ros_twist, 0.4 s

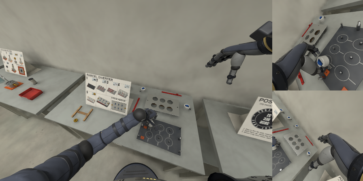R 438 -360 501, 1 1 -100, 100 7 1, 96, tips 15 -12 123, 21 106 124, 4 106 125, -13 107 122, -28 104 102. L 435 -124 84, -1 -3 -100, -68 73 -1, 48, tips 15 -14 124, 24 -78 125, 6 -77 126, -10 -43 56, -22 -42 51. Base. Camera 130 -4 719, 70 -3 -71, -4 -100 0

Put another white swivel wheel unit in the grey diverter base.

right_twist: {linear: {x: -0.102, y: -0.068, z: 0.000}, angular: {x: -0.01, y: 0.00, z: 0.12}}
right_gripper: {position: 0.096}
right_thumb: {thumb_x: 0.000, thumb_y: 0.000, thumb_z: 0.000}
right_index: {index_x: 0.000, index_y: 0.000, index_z: 0.000}
right_middle: {middle_x: 0.000, middle_y: 0.000, middle_z: 0.000}
right_ring: {ring_x: 0.000, ring_y: 0.000, ring_z: 0.000}
right_little: {little_x: 0.000, little_y: 0.000, little_z: 0.000}
left_twist: {linear: {x: -0.010, y: 0.107, z: 0.016}, angular: {x: 0.03, y: 0.01, z: 0.50}}
left_gripper: {position: 0.064}
left_thumb: {thumb_x: -0.002, thumb_y: 0.020, thumb_z: 0.000}
left_index: {index_x: 0.000, index_y: -0.021, index_z: 0.000}
left_middle: {middle_x: 0.000, middle_y: -0.024, middle_z: 0.000}
left_ring: {ring_x: 0.001, ring_y: 0.006, ring_z: 0.020}
left_little: {little_x: 0.000, little_y: 0.003, little_z: 0.014}
cmd_vel: {linear: {x: 0.000, y: 0.000}, angular: {z: 0.000}}
